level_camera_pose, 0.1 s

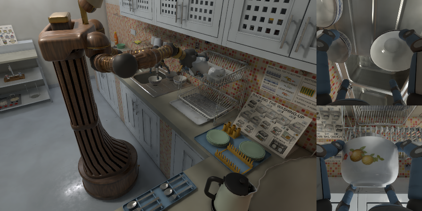R 281 481 1272, 73 50 46, -9 -61 79, 132, tips 0 -90 178, 89 5 179, 0 62 179, -59 5 179. L 13 847 1997, 14 96 23, -19 25 -95, 190, tips 0 105 179, 105 0 179, 0 -105 178, -105 0 179. Base. Camera 980, 0 54 84, 100 0 0
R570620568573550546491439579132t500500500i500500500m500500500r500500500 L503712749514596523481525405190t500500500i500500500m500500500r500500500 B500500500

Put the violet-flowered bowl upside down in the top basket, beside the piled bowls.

R571620569574549547491439578117t499526501i470506500m502465490r533499490 L503712749513597522481524405189t500499500r501500500
